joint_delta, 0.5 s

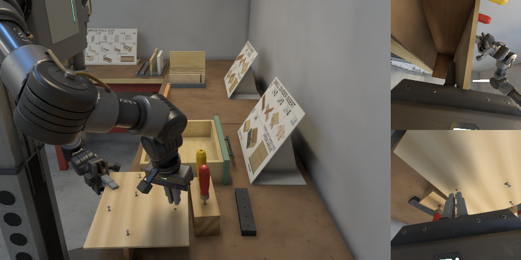R joints 61 48 -93 100 -53 -17 63, 462 -277 929, 9 24 -97, -94 35 0, 6. L joints -4 -1 -80 63 36 24 -78, 271 -172 888, 68 -73 0, 0 0 100, 5. Torso joints 940. Base. Camera 530 -995 1469, -1 91 -42, 100 2 0

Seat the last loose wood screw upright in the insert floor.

R490502499496510497491498 L500500500500500499500495 B500500500
